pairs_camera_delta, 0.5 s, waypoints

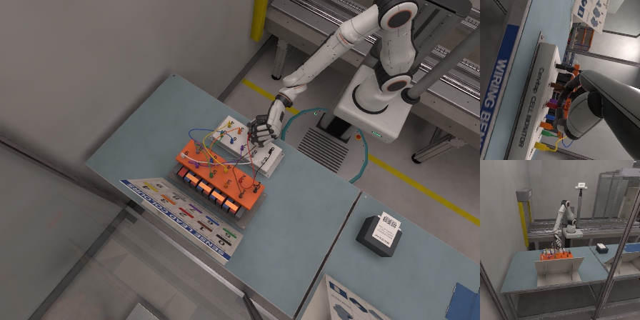R 33 -101 1139, -89 34 30, 21 90 -38, 0, tips 23 54 155, 29 76 158, 9 64 89, -14 60 80, -31 59 73. Base. Camera 1113, 5 -35 -94

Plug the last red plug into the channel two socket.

position x=+2 y=+3 z=+13 rotation rx=+0.4 ry=+0.1 rz=-0.1 thumb thumb_x=+3 thumb_y=+17 thumb_z=-9 index index_x=+1 index_y=-18 index_z=-12 middle middle_x=+0 middle_y=+0 middle_z=+0 ring ring_x=+0 ring_y=+0 ring_z=+0 little little_x=+1 little_y=+0 little_z=+1 | base forward=+0 left=+0 turn_left=+0.0
